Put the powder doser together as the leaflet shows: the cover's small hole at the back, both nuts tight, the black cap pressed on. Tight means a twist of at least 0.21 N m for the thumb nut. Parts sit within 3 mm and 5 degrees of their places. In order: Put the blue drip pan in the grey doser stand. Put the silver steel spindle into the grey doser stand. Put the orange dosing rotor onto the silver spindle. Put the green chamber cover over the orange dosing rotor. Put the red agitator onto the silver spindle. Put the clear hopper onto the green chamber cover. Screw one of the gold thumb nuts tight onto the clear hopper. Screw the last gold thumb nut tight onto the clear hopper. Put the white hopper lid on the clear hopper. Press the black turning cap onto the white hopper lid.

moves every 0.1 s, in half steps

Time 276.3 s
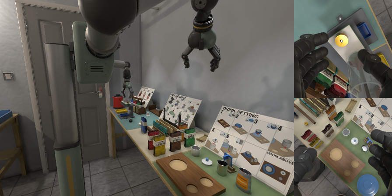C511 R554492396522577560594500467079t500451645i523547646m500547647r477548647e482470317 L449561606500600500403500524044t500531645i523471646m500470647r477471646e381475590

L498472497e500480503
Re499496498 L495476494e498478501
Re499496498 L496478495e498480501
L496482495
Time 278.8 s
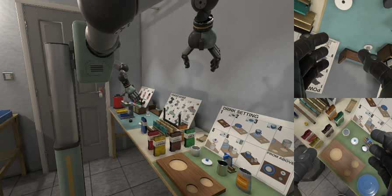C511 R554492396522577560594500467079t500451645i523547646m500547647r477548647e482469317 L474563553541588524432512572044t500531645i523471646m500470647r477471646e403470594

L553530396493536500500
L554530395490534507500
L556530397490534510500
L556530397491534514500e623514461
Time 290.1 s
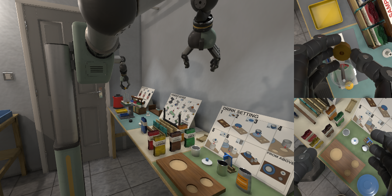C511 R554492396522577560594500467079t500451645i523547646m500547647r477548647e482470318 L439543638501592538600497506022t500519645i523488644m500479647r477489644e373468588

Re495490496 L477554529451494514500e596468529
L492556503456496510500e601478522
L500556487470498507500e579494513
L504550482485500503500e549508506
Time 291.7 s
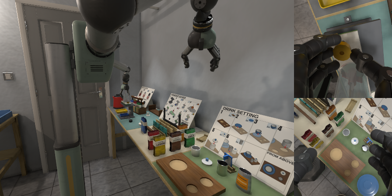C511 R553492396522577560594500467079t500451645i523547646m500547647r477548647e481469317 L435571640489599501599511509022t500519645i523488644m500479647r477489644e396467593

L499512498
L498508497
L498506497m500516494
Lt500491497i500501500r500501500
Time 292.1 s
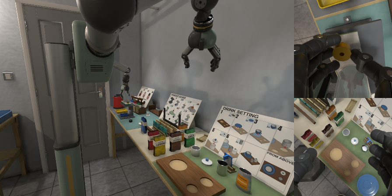C511 R554492396522577560594500467079t500451645i523547646m500547647r477548647e481469317 L435572640489599501599511509022t500519645i523488644m500480647r477489644e397468594

Lt500490497
Lt500489497i500502500m500516495
L497500500r500501500
L497488500
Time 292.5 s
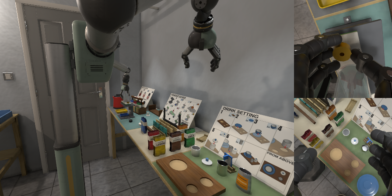C511 R554492396522577560594500467079t500451645i523547646m500547647r477548647e481469317 L435573640489599501599511509021t500519645i523489644m500480646r477490644e396468594

L497476500t500490497i500499500m500514496
L497466500t500492497r500499500
L499462498499500498500t500494498i500498501m500513496r500498501
L502458499i500498501m500512497r500497501
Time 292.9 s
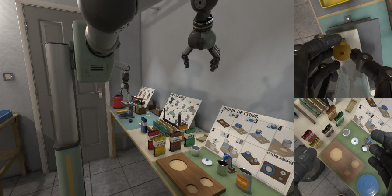C511 R554492396522577560594500467079t500451645i523547646m500547647r477548647e481469317 L435566640490599501599510509022t500519645i523489645m500479647r477490645e394466593

L503462498498500501500t500495499i500498501
L502478499t500495498m500511497
hold
L499498498t500495498i500499500m500510497r500499500
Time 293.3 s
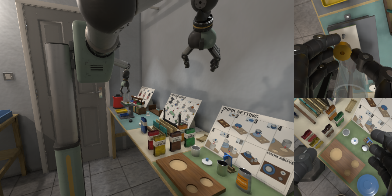C511 R554492396522577560594500467079t500451645i523547646m500547647r477548647e481469317 L436562640489599500599511509023t500520645i523487645m500480647r477488645e394465593

Lm500511497
Lt500493498m500512496
Lt500492497r500501500
L499498496t500491497i500501500m500512496
hold
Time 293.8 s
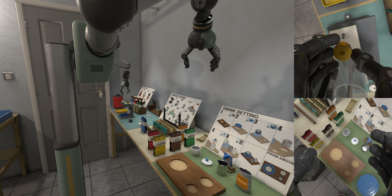C511 R554492396522577560594500467079t500451645i523547646m500547647r477548647e481469317 L436562640489599500599511509022t500520645i523487645m500480647r477487645e394465593

Lt500491497m500513496
hold
hold
L496514498499500498500
L492532499
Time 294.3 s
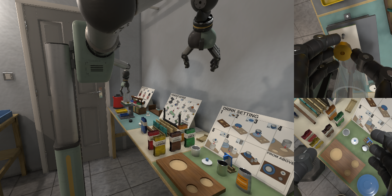C511 R554492396522577560594500467079t500451645i523547646m500547647r477548647e481469317 L435564640489599499599511509022t500520645i523488645m500480647r477488645e394465593

L490540500t500492498m500512496
L493536500500500497500
L496526498t500493498
L496516498502500499500i500499500m500511497
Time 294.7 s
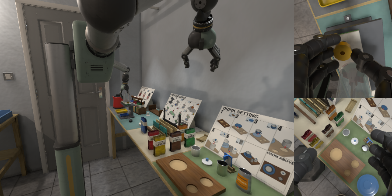C511 R554492396522577560594500467079t500451645i523547646m500547647r477548647e481469317 L434571640490600499599510508022t500520645i523488645m500480647r477488645e395468593

L499512498m500510497r500499500
L499510498t500494498
L499506498
Lm500511496
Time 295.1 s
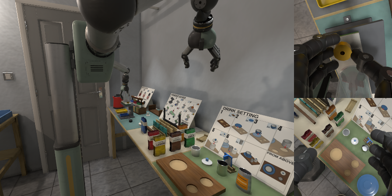C511 R554492396522577560594500467079t500451645i523547646m500547647r477548647e481469317 L434574640490600500599510508022t500520645i523487645m500480647r477487645e396469593

hold
hold
L499500498t500492498m500512497r500501500
L499504498t500491497i500501500m500512496
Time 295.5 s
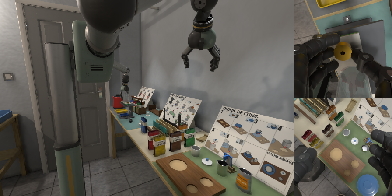C511 R554492396522577560594500467079t500451645i523547646m500547647r477548647e481469317 L434574640490600500599510508022t500520645i523487645m500480647r477487645e396469593

L499508498
L499508498m500511497
L499504498t500494498
hold
Lt500495499i500499500r500499500
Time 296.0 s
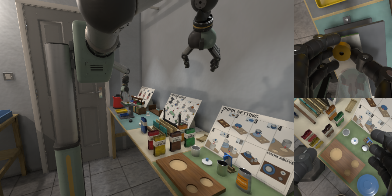C511 R554492396522577560594500467079t500451645i523547646m500547647r477548647e481469317 L435575640491600500599509509022t500519645i523487645m500479648r477488645e396469593

Lm500511497
Lt500497499m500508498
L496502498501498494500t500499499i500501500m500503499r500501500
L492500499499498488500t500500499i500501500m500499500r500501500
L482500496t500501500i500499500r500499500
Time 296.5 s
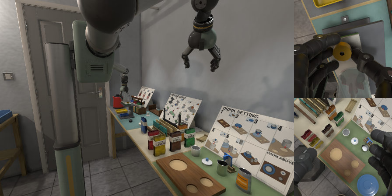C511 R554492396521577560594500467079t500451645i523547646m500547647r477548647e481469317 L434575640495600500599505509024t500520645i523487645m500478648r477488645e393469593

L473500490m500499500
L481500477t500499500i500498500m500498500r500498500
L495502466t500499499i500496500m500496500r500496500
L519502471t500499499i500496500r500496500
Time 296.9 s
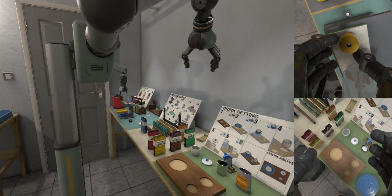C511 R554492396522577560594500467079t500451645i523547646m500547647r477548647e481469317 L433576635496600499599504509030t500523645i523484645m500476648r477485645e388469592

L540500490i500495500m500499500r500495500e538494507
L541500512i500496501r500495501
L535498531
L522500546i500508498
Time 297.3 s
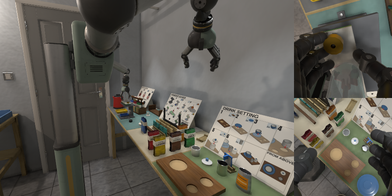C511 R553492396521577560594500467079t500451645i523547646m500547647r477548647e482469318 L438576638494600499599506510037t500524645i523469648m500469649r477480646e396469593

L510500554i500513497m500503499r500499500
L498500558i500511497m500512498
L489500553i500503500m500517497
L477498537i500499501m500516497r500509498
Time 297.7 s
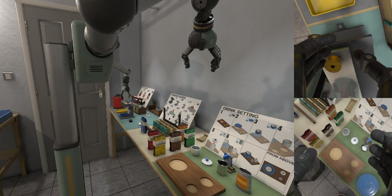C511 R554492395522577561594500467079t500451645i523547646m500547647r477548647e482469317 L437576648495600499599505510030t500524645i523481646m500476647r477468648e404470594

L466500501i500498501m500504499r500516497
L464496475m500498501r500514497
L473494463r500507498
L485494459i500499500r500499500
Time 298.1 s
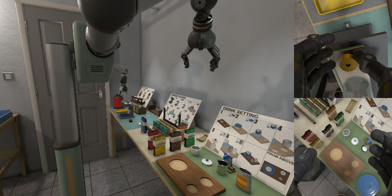C511 R553492396522577560594500467079t500451645i523547646m500547647r477548647e481469317 L431576644496600500599504509031t500526645i523480646m500477647r477483645e393469593

L498496460r500496501
L501500454t500496499i500499500m500500499
L505500456t500493499
L524500472t500493498
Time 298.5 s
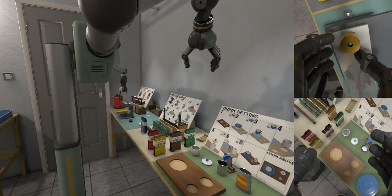C511 R554492396521577560594500467079t500451645i523547646m500547647r477548647e481469317 L433576635495600500599505509031t500525645i523479646m500477647r477479646e387469592

L543500491t500497499i500499500
L541500512r500499500
L530500530t500501500
L517500547i500510499r500499501
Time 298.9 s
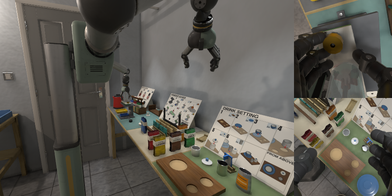C511 R553492396522577560594500467079t500451645i523547646m500547647r477548647e482469317 L438576638494600499599506510035t500524644i523468648m500471647r477478646e395469593

L509500556i500514498m500503500
L500500560i500512498m500512499
L491500552i500502500m500518498
L478498531i500498500m500515497r500510497
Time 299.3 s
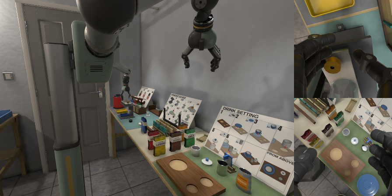C511 R554492395522577561594500467079t500451645i523547646m500547647r477548647e482469317 L437576648495600499599505510031t500524644i523481646m500476647r477466649e404471594

L464498495m500503499r500515497
L463496473m500498500r500513497
L470494463r500506499
L486494461r500499500
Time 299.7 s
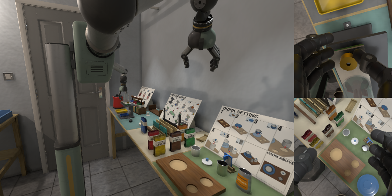C511 R553492396522577560594500467079t500451645i523547646m500547647r477548647e481469317 L431575644496600500599504509030t500526645i523478646m500478646r477481646e393470593

L498498460r500497501
L501500454
L506500458t500493499
L526500471t500492499r500499500
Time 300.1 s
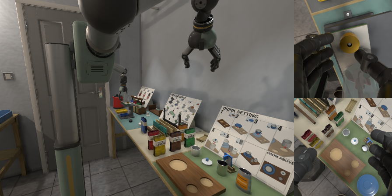C511 R554492396521577560594500467079t500451645i523547646m500547647r477548647e481469317 L433576635496600500599504510029t500525645i523478646m500478646r477478646e387469592

L542500489t500497500
L539502513
L528502531t500501500
L517500547i500510499
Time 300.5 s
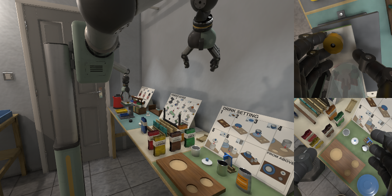C511 R553492396522577560594500467079t500451645i523547646m500547647r477548647e482469317 L438576638494600499599506510035t500523645i523468648m500471648r477478646e395470593

L509498556i500513498
L500500560i500512498m500512498
L489500553i500502499m500518497
L478498531i500498500m500515497
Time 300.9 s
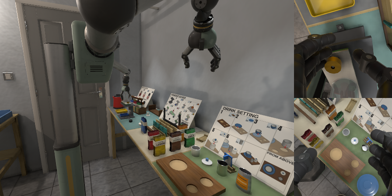C511 R554492396522577560594500467079t500451645i523547646m500547647r477548647e482469317 L437576648495600499599505510030t500524645i523481646m500476647r477467648e404471594

L466498495m500503500r500514498
L463496473m500498501r500512498
L471494464r500506499
L486494461r500499500
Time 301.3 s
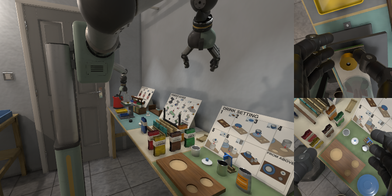C511 R553492396522577560594500467079t500451645i523547646m500547647r477548647e481469317 L431575644496600500599504509030t500526645i523478646m500478647r477481646e393470593

L498498460
L501500454498500501500m500499500
L506500458t500493499
L524500472t500493499
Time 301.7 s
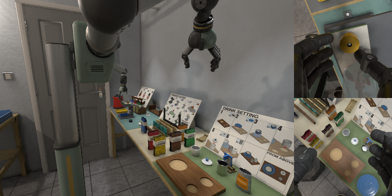C511 R554492396521577560594500467079t500451645i523547646m500547647r477548647e481469317 L432576636496600500599504510031t500526645i523478646m500478647r477478646e387470592

L542502489t500497500
L541502512t500499500
L530500530t500501500
L516500545i500510499
